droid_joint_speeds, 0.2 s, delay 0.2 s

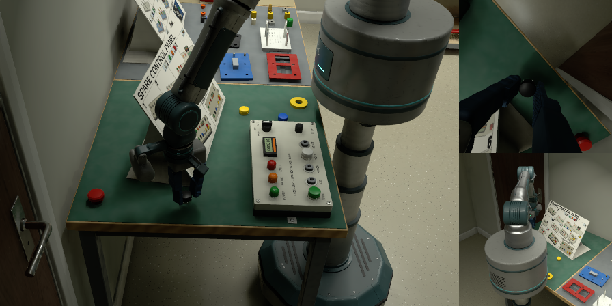R joints -33 77 68 0 34 99, 577 361 44, 0 0 -100, 91 41 0, 28. Torso joints 463. Base. Camera 584 1236 911, -11 -76 -64, -99 10 4

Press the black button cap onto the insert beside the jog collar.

[0.02, -0.09, 0.11, 0.00, -0.02, -0.02, 1.00, 0.000, 0.000, 0.000, 0.00]
